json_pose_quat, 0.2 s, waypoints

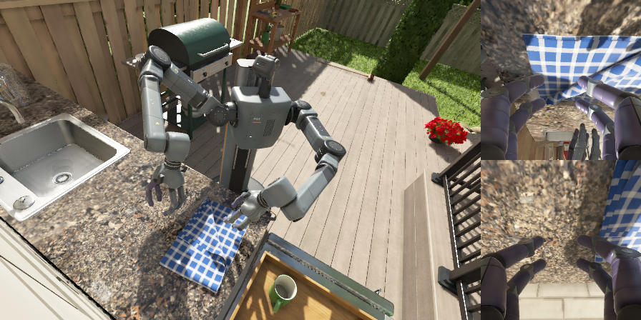R 474 -516 89, 27 -26 -93, 70 71 0, 53, tips 22 -36 176, 22 36 176, -22 36 176, -22 -36 176. L 562 -247 83, -28 -38 -88, 78 -62 2, 53, tips 22 36 176, 22 -36 176, -22 -36 176, -22 36 176. Camera 1010 -460 864, -66 28 -69, 26 96 14
{"right": {"position": [0.474, -0.516, 0.089], "rotation": [0.176, 0.374, 0.907, -0.073], "gripper": 0.053, "thumb": [0.022, -0.036, 0.176], "index": [0.022, 0.036, 0.176], "middle": [-0.022, 0.036, 0.176], "ring": [-0.022, -0.036, 0.176]}, "left": {"position": [0.562, -0.247, 0.083], "rotation": [0.115, 0.874, 0.421, -0.216], "gripper": 0.053, "thumb": [0.022, 0.036, 0.176], "index": [0.022, -0.036, 0.176], "middle": [-0.022, -0.036, 0.176], "ring": [-0.022, 0.036, 0.176]}}

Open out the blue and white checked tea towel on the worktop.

{"right": {"rotation": [0.176, 0.374, 0.907, -0.074]}, "left": {"position": [0.559, -0.211, 0.069], "rotation": [0.094, 0.873, 0.422, -0.224], "index": [0.022, -0.037, 0.176], "ring": [-0.022, 0.037, 0.176]}}
